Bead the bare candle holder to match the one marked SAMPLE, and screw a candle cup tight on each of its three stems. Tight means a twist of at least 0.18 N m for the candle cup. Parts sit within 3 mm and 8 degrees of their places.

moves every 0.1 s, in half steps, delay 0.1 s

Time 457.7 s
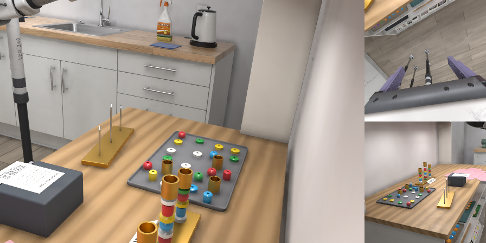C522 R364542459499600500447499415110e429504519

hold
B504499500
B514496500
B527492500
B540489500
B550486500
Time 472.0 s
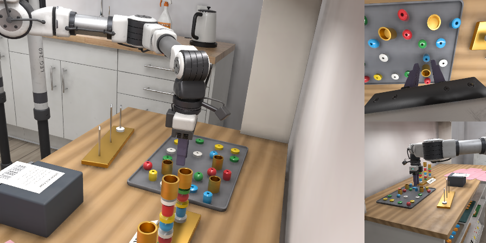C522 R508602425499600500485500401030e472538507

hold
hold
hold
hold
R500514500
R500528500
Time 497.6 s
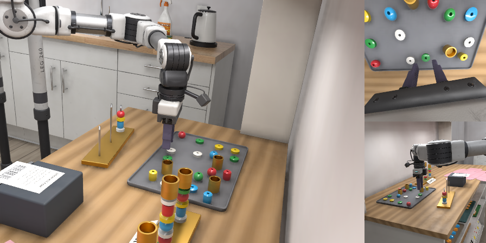C522 R499602445500600500486500401035e465538529

R502502499
hold
R500500500
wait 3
R500514500
R503528501
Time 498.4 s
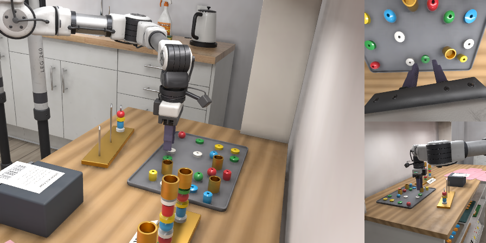C522 R499603445500600500486500401035e465539529

R503538501
R500538500
R500530500
R500520500
R500510500
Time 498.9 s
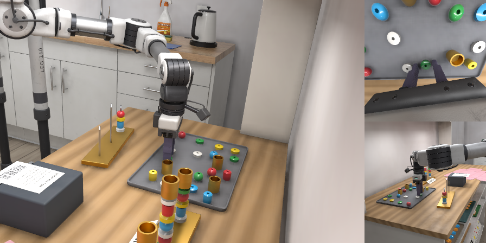C522 R499611445500600500486500401035e465543529

hold
hold
R500500500500500500486
hold
hold
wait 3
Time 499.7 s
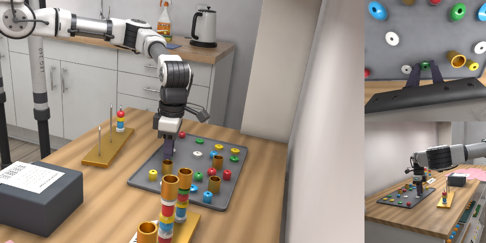C522 R499612445500600500486500401025e465543529

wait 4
R500484500
R498466501
R491444509e497478511
R479432521e489472526
R458432539e478470547
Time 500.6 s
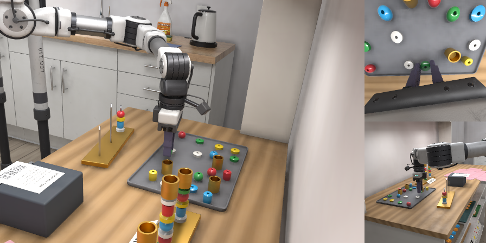C522 R498603446500600500486500401025e464538532

R441442555
R431452566
R428458567
R428460567
R428462567
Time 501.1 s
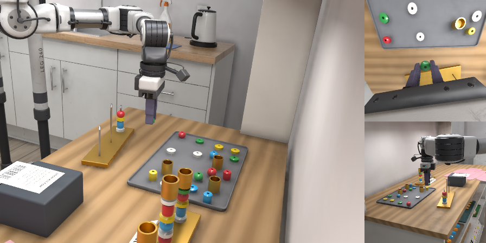C522 R482589462501600500486500401025e452531551

R429462566
R435464561
R446470551
R456478540
R472486527
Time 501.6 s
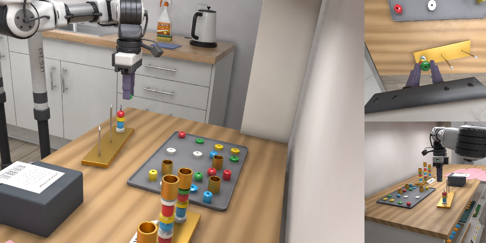C522 R465579478501600500486500401025e436527565

R484490516
R493496508
R497498504
R498500501
hold
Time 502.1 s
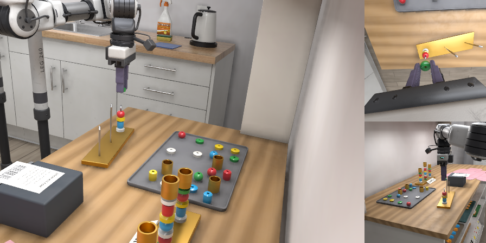C522 R462577481500600500486500401025e433527567

hold
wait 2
R500512500e502514499
R500526500
R500538500
R500540500
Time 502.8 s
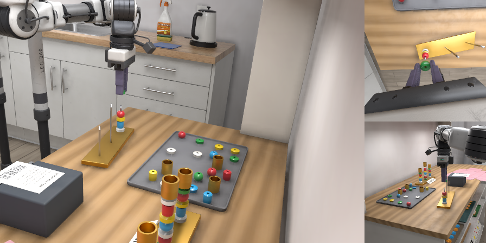C522 R462581481500600500486500401025e433530567

R500534500
R500526500
R500524500
R500524500
R500522500
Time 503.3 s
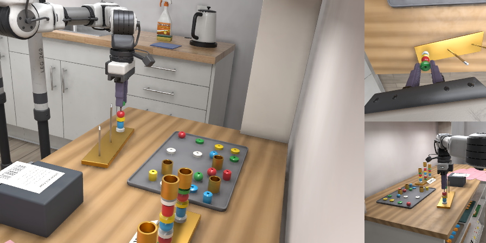C522 R462590481500600500486500401025e433534568

R500516500
R500508500
hold
hold
R500500500500502500515
R500500500500502500510
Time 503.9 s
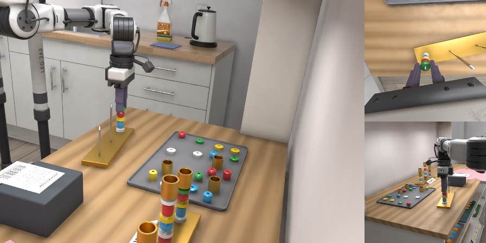C522 R462592481500600500486500401025e433535568

hold
hold
hold
hold
hold
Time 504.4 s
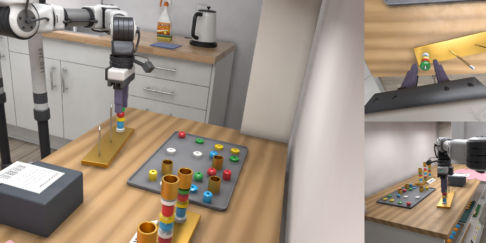C522 R462592481500600500485500401040e433535568

hold
R500498500
R500484500
R504470498
R518460488
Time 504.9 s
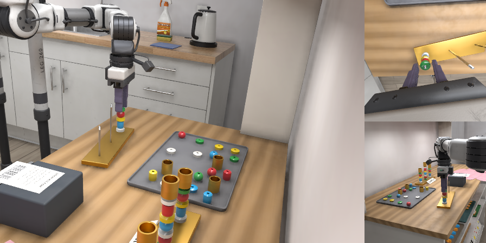C522 R462590481500600500485500401035e433533567

R538462477
R564486462
R580514451
R587534447
R587546447
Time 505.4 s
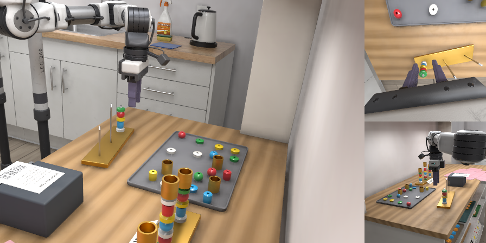C522 R476587472500600500485500401035e447532556

R584550449
R580550454
R569544460e540528444
R555536467e529526457
R539524476
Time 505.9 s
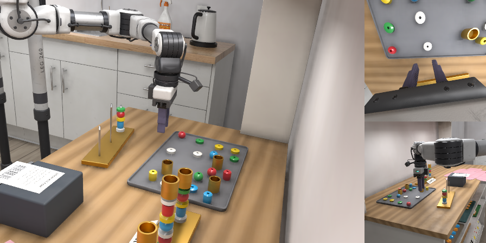C522 R497599460499600500485500401035e459538541

R525516486
R512508493
hold
hold
hold
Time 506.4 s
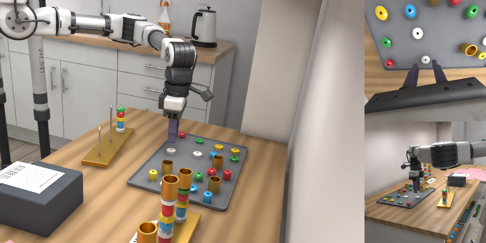C522 R502602457500600500485500401035e461539538

hold
R500514500
R499528498
R499536498
R499538498
R500532500
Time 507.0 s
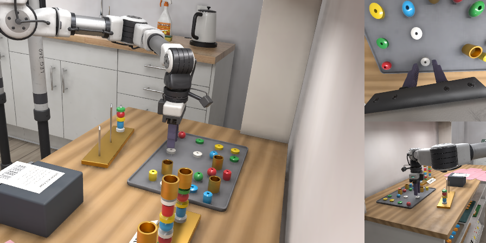C522 R501608457500600500485500401035e461543538

R500520500
R500510500
hold
hold
R500500500500500500486
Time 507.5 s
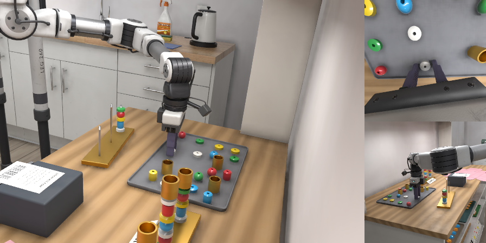C522 R501612457500600500485500401035e461544537

hold
hold
hold
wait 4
R500484500
R498468501
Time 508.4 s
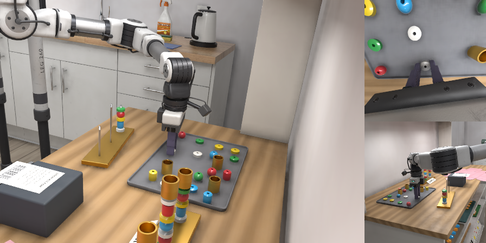C522 R501612457500600500485500401025e461543538

R489446497
R477432492
R453432480
R430442472e499478503
R416452469e503484496
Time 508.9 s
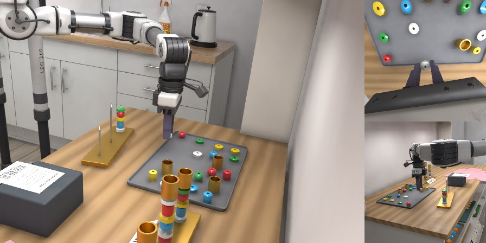C522 R494596454500600500485500401025e461535539

R411456467
R410458465
R410460465
R415462467
R424464469
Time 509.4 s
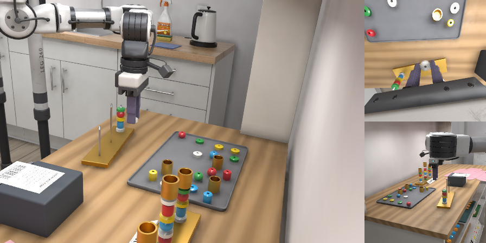C522 R470584445500600500485500401025e463530535

R436470476
R450476480
R465484487
R479490491
R491496496
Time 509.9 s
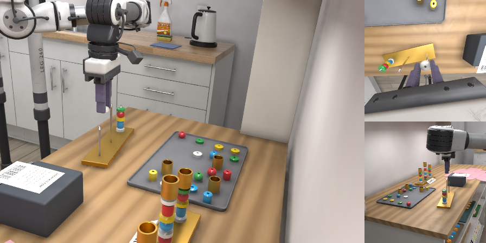C522 R456578440500600500485500401025e465526530

R497498499
hold
R500500500
hold
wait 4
R497514499
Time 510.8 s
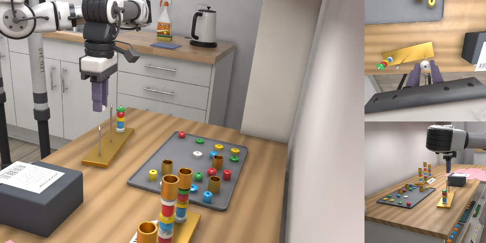C522 R455577440500600500485500401025e465526529

R497530499
R498542501
R500542500
R500536500
R500528500
